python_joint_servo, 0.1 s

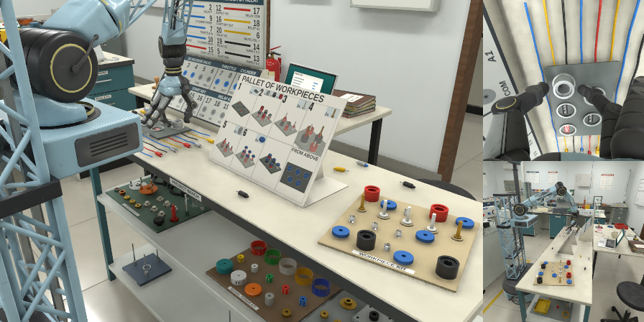R joints -9 59 35 90 -44 45 -102, 681 395 47, 0 0 -100, -97 26 0, 54, tips 0 -40 176, 30 123 158, 0 38 178, -30 123 158. Torso joints 583. Base. Camera -310 -841 566, 68 62 -41, 67 -74 -1
arm.servo_j([-0.162, 1.033, 0.610, 1.576, -0.775, 0.784, -1.774])
arm.gripper.move(0.054)
arm.move_thumb(0.000, -0.040, 0.176)
arm.move_index(0.030, 0.123, 0.158)
arm.move_middle(0.000, 0.038, 0.178)
arm.move_ring(-0.030, 0.123, 0.158)
torso.move(0.583)
base.move(0.000, 0.000, 0.000)

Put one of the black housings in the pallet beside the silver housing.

arm.gripper.move(0.055)
arm.move_index(0.030, 0.126, 0.156)
arm.move_ring(-0.030, 0.126, 0.156)
